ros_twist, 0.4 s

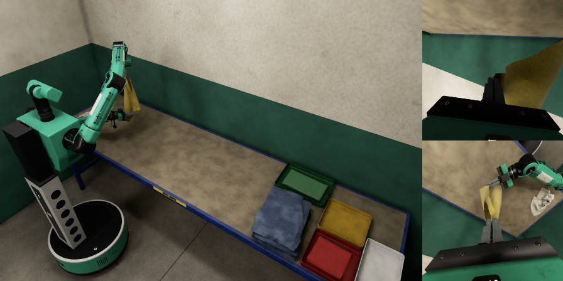R 659 -19 534, 10 10 -99, -69 72 0, 2. L 634 -50 225, 86 -48 -17, 49 87 0, 2. Base. Camera -602 -1577 1470, 65 43 -63, 55 -84 0

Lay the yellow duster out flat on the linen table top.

right_twist: {linear: {x: 0.023, y: -0.036, z: -0.035}, angular: {x: 0.22, y: 0.09, z: -0.25}}
right_gripper: {position: 0.002}
left_twist: {linear: {x: 0.029, y: 0.052, z: 0.035}, angular: {x: 0.38, y: 0.02, z: -0.12}}
left_gripper: {position: 0.001}
cmd_vel: {linear: {x: 0.000, y: 0.000}, angular: {z: 0.000}}
